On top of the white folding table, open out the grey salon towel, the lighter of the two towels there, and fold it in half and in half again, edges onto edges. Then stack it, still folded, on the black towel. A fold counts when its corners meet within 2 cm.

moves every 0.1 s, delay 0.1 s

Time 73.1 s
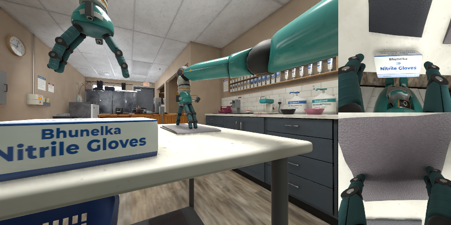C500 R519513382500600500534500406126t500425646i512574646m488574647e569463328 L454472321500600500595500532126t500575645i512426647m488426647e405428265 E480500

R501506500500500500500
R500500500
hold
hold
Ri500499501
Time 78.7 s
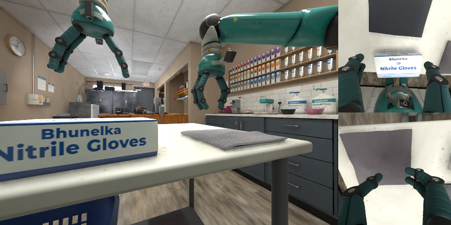C500 R534495336501600500406501467047t500465645i512529646m488529646e602453311 L454472321500600500595500532126t500575645i512426647m488426647e405428266 E480500

R500501500i500502500m500502500 L500498500
Re501495498 L500495500e498503503
R500501500e501492498 L501492500e498503505
Rt500501500e501491498 L500490500e498499504
R500502500499500500500e501490498 L500488500e499495502
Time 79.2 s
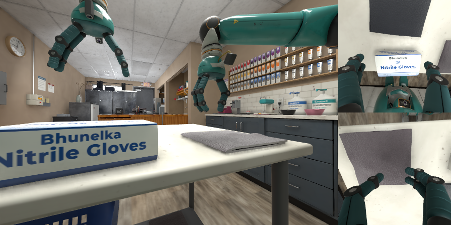C500 R534497336501600500406501467046t500467645i512531646m488531646e602452311 L454471321500600501595500532126t500575645i512426647m488426647e405430266 E480500

Re501488498 L501485499e500492501
Re501487498 L501483499e501490501
R500501500e501485498 L500481500501500500500e501487500
Re501484497 L500480500e502484499
R500502500e501483497 L500479500e503483499
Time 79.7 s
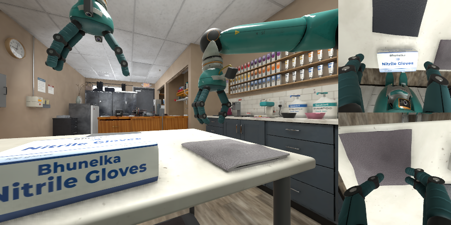C500 R535506335501600499406500465046t500468645i512531646m488531646e604455311 L455472318500600501594500534126t500575645i512426647m488426647e408435264 E480500

Re500482497 L500479500e504482498
Re500483497 L500478500e504482497
Re499484497 L500478499500500501500e505482497
Re498481496 L500477499e506479495
Re497480496 L500480500e506478494
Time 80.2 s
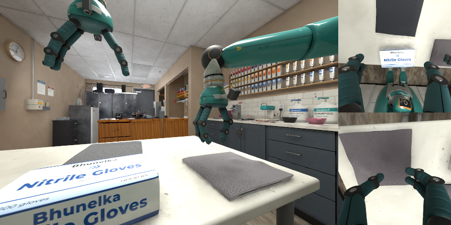C500 R534517334500600499406500466046t500468645i512531646m488531646e603456307 L454469317499600502594500533126t500575645i512426647m488426647e408435262 E480500

Re497483496 L500482500e507481494
Re497487496 L500484500e507485495
Re497487495 L500484500e508485493
R500499500e496486493 L500487500e509485492
R500499500e496488494 L500491501e509489494
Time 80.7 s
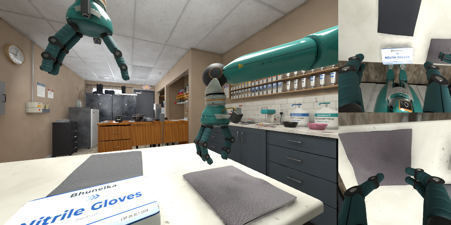C499 R532533334500600499406500466046t500468645i512531646m488531646e599464305 L452476317499600502594500533126t500575645i512426647m488426647e411442259 E480500

Re497493496 L500495502e507495497
R500501500 L499499502e505499499
R500497501501500500500 L500498502500500500500
R500497500 L500500500
hold
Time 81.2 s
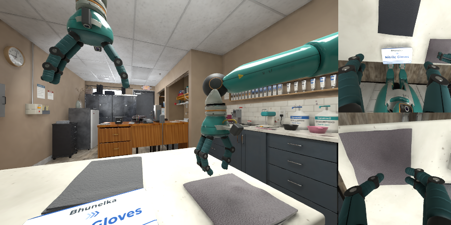C500 R534539331501600499406500466046t500468645i512531646m488531646e599466299 L454480315500600501594500533126t500575645i512426647m488426647e416444254 E480500

L500498500500500500500
L500497500
hold
R498502499
R494510497501499498500
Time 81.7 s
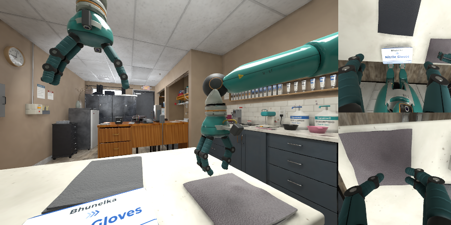C500 R534539331501600500406500466046t500468645i512531646m488531646e599466300 L454480316500600500594500533126t500575645i512426647m488426647e416445255 E480500

R490519496502498496500
R486525495503498495500
R485526494503498495500
R488523494502498496500
R491517496502499497500
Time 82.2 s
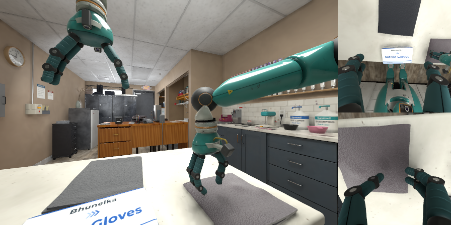C500 R528551328508600503408509463046t500468645i512531646m488531646e591470304 L454480316500600500594500533126t500575645i512426647m488426647e416444255 E480500

R493512498
R496508498501500499500
hold
hold
hold
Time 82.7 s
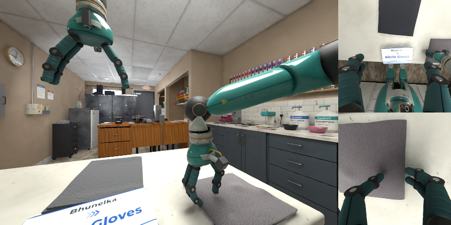C500 R525556327511599505408512463046t500468645i512531646m488531646e587474306 L454480315500600500594500533126t500575645i512426647m488426647e416444255 E480500

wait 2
R499502500
R499504501
R500505501499499500500
R500505501
R500505500500500500500
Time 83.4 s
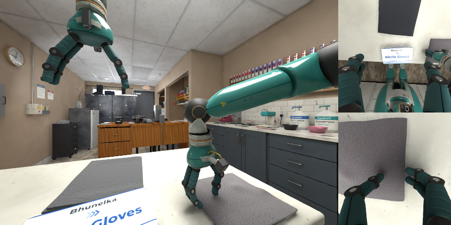C500 R525557328511599504408512462046t500468645i512531646m488531646e586475306 L454480316500600500594500533126t500575645i512426647m488426647e416444255 E480500

R500505500
R500505500
R500506500
R500500500
Ri500502501m500501501
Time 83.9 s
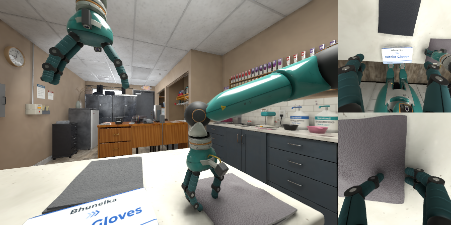C500 R525559328510599505408511462045t500468645i512530646m488530646e586476306 L454480315500600501594500533126t500575645i512426647m488426647e416444255 E480500

Rm500501501
hold
hold
hold
Rt500505500i500495500m500495500
R502501501
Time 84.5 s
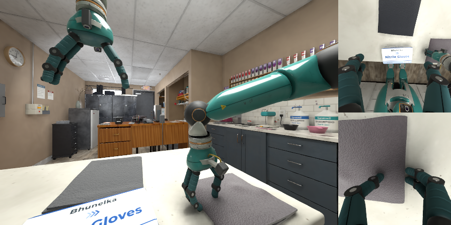C500 R525559328511599504408512462046t500468645i512531646m488531647e586476306 L454480315500600500594500533126t500575645i512426647m488426647e416444255 E480500

R503501501t500505500m500495500
R504501501t500505500i500495500m500495500
R503501501t500505500i500495500m500495500
R503501502t500505500m500495500
R503501502t500505500i500495500m500495500
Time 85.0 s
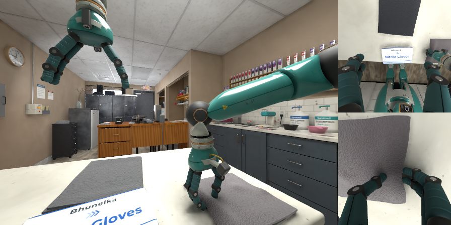C500 R526559328511599505408512462033t500474645i512525647m488524647e587476306 L454480315500600500594500533126t500575645i512426647m488426647e416444255 E480500

R503502501t500505500i500495500m500495500
R503502501t500505500i500495500m500494500
R503501501t500505500i500494500m500494500
R503502501t500499500m500493499
R503502501i500493499m500493499
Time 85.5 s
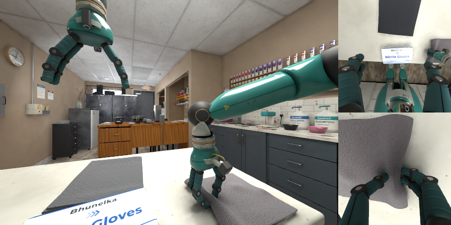C500 R528559329511599505408512462023t500480645i512521647m488520648e588476306 L454480315500600500594500533126t500575645i512426647m488426647e416444255 E480500

R504502501i500493499m500492499
R504501501500501499500i500493499m500493499
R503501501i500494499m500494499
R502501501i500494499m500494499
Ri500494500m500494500
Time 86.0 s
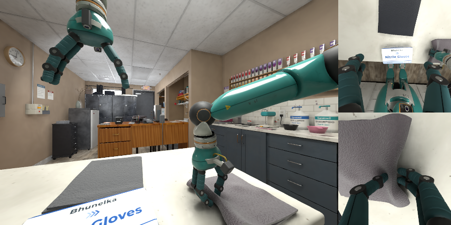C500 R529559329512599505408513463018t500478645i512514647m488512647e589475305 L454480315500600500594500533126t500575645i512426647m488426647e416444255 E480500

Rm500494500
Ri500494499m500493499
Ri500493499m500492499
Ri500493499m500492499
Ri500493499
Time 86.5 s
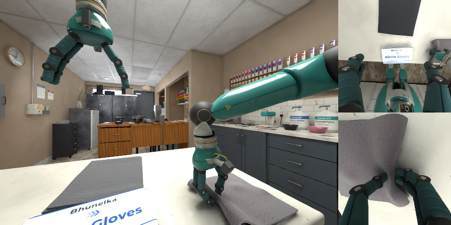C500 R530559329512599505408513463014t500477645i512509647m488507648e589475305 L454480315500600500594500533126t500575645i512426647m488426647e416444255 E480500

R500500500i500492499
R502494501499500502500t500510497i500491496m500490495
R505487502498500504500t500523491i500482490m500480489
R509479503497500506500t500534483i500475484m500473483
R511474502497500508500m500473484
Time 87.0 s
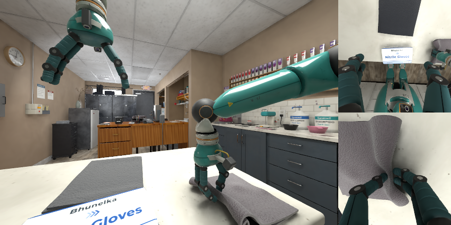C500 R530556330509600503408510462009t500477645i512504647m488504648e591474304 L454480316500600500594500533126t500575645i512426647m488426647e416444255 E480500

R516474503498500507500i500476485m500473483
R521479504498500504500
R525483506
R527486506t500530485
R527493506
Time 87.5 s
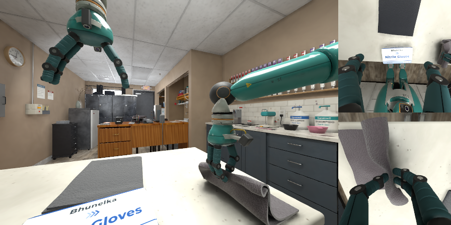C500 R540544332500600500407499462007t500480644i512504647m488504648e603468298 L454480315500600500594500533126t500575645i512426647m488426647e416444255 E480500

R526501506
R524510507
R521518508
R517520507
R514517506
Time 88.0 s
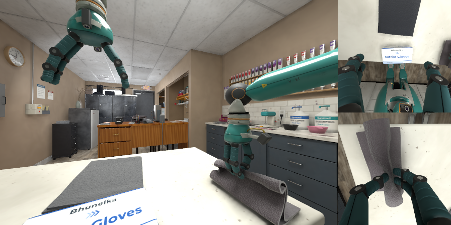C500 R553546335499600499407499462007t500480644i512504647m488504648e610468293 L454480315500600500594500533126t500575645i512426647m488426647e416444255 E480500

R510513504
R507509503
R504505501
hold
hold
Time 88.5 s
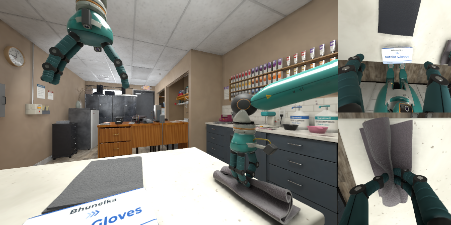C500 R558552337499600499407499462007t500480644i512504647m488504648e612470292 L454480315500600500594500533126t500575645i512426647m488426647e416444255 E480500

hold
R496496498500498499500
R491491495500496499500
R486486492500494500500e497491501
R484483491501494500500
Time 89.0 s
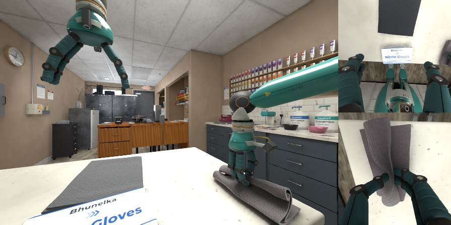C500 R556550336500600500409500459007t500480644i512504647m488504648e611470292 L454480315500600500594500533126t500575645i512426647m488426647e416444255 E480500

R483484489500495500500
R482486489
R484489490
R487491492500499500500
R490494494
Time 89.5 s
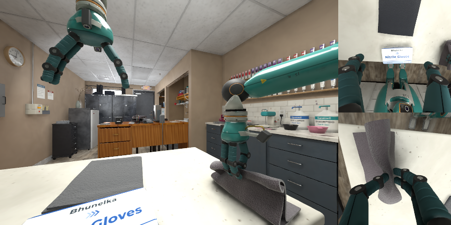C500 R547542330500600500411500454007t500480644i512504647m488504648e609466293 L454480315499600500594500533126t500575645i512426647m488426647e416444255 E480500

R493496496
hold
hold
R500500500
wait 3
R505502502
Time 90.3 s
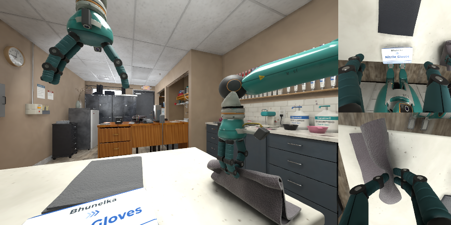C500 R544541329500600500412500453007t500480644i512504647m488504648e608466294 L454480315500600500594500533126t500575645i512426647m488426647e416444255 E480500

R510505504500499500500
R514508506
R515510506500499500500
R513513506
R510516505
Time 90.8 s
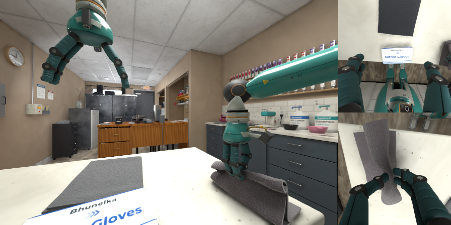C500 R550544331500600500412500453007t500480644i512504647m488504648e610467293 L454480315500600500594500533126t500575645i512426647m488426647e416444255 E480500

R506516503
R504513502
R503510501
R502507501
hold
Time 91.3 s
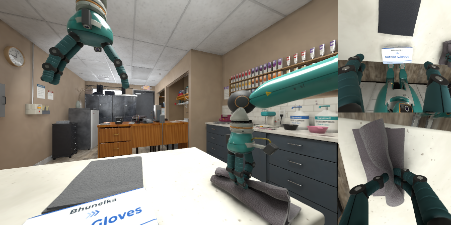C500 R553551333500600500412500452007t500480644i512504647m488504648e611470293 L454480315500600500594500533126t500575645i512426647m488426647e416444255 E480500

hold
R500501500
hold
hold
R500502500i500477486m500473484
R501503500t500521491i500487492m500485490
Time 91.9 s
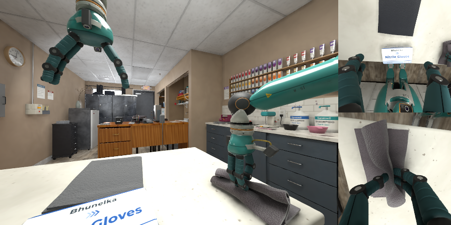C500 R553552333500600500412500452007t500480644i512504647m488504648e611470293 L454480315500600500594500533126t500575645i512426647m488426647e416444255 E480500

R501503500t500504498i500509498m500507497
R501503501t500492501i500523500m500521499
R502502502t500489502i500524500m500524499
R504501503t500487502i500522500m500522499
R507500504t500491501i500516499m500510500
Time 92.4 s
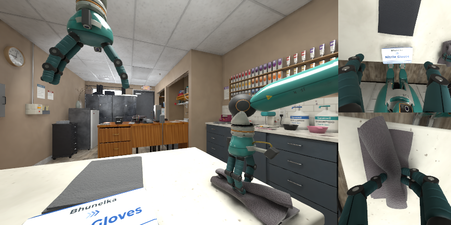C500 R554553333500600500412500452035t500472645i512525647m488524647e611471293 L454480315500600500594500533126t500575645i512426647m488426647e416444255 E480500

R508500504t500497500i500504500m500502500 L500500500
R510500505t500502500i500499500m500499500
R511500506t500514497i500488499m500491499
R512499506t500525492i500480496m500483496
R512497506t500529489i500476494m500478494
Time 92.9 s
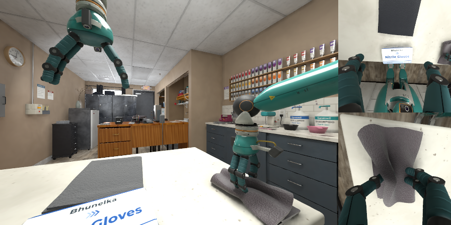C500 R559553336500600500412500452035t500475644i512528646m488527646e613470291 L454480315500600500594500533126t500575645i512426647m488426647e416444255 E480500

R511493506t500517494i500484496m500485496
R509488505t500504500i500493499m500494499
R504481502t500496504i500499501m500499501
R500475499t500494505i500500502m500501502
R498473497501497500500t500495504i500501502m500502502e502486495
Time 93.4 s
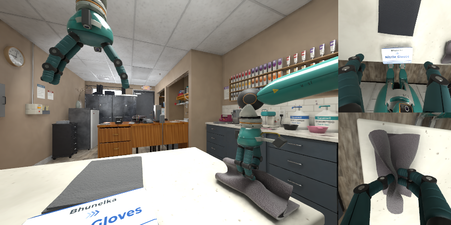C500 R564547338500600500412500452006t500491640i512514644m488513644e615468289 L454480315500600500594500533126t500575645i512426647m488426647e416444255 E480500

R498474495501494499500t500496502i500501501
R499481494503490499500t500498502m500501501
R500491492504486498500t500498501m500501501
R501497491505484498500i500501501
R502499491505484498500
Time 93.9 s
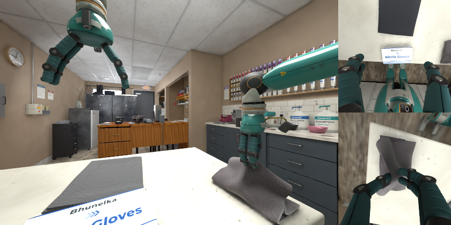C500 R563537335502600506422505437013t500485644i512515645m488516646e617463286 L454480316500600500594500533126t500575645i512426647m488426647e416445255 E480500

R502499491504484498500t500499501
R502500491504484499500m500501500
R502500491505484499500t500490501i500508500m500509500
R502500490505484498500t500486500i500512500m500513500
R501500491505484498500i500511500
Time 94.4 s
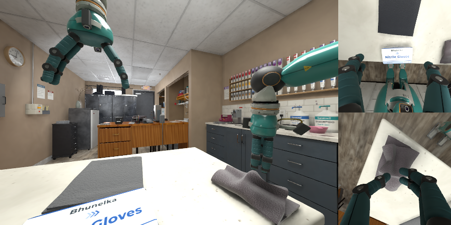C500 R564537330501599516445513418023t500480645i512520646m488520646e622461280 L454480315500600500594500533126t500575645i512426647m488426647e416444255 E480500

R501500491505484498500t500493500
R502500491505484499500
R502500491505484499500
R502500491505484498500
R502499491505483498500
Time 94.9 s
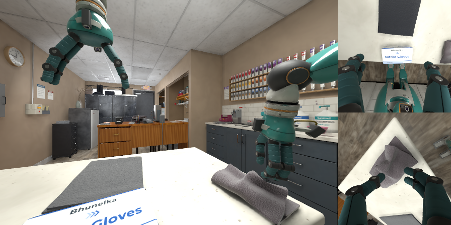C500 R565537325498597525472523407041t500470645i512529646m488529646e626460274 L454480315500600500594500533126t500575645i512426647m488426647e416444255 E480500

R502500491505483498500
R502500491505484498500
R502500491505484498500
R502500491505484499500
R503500490504484499500
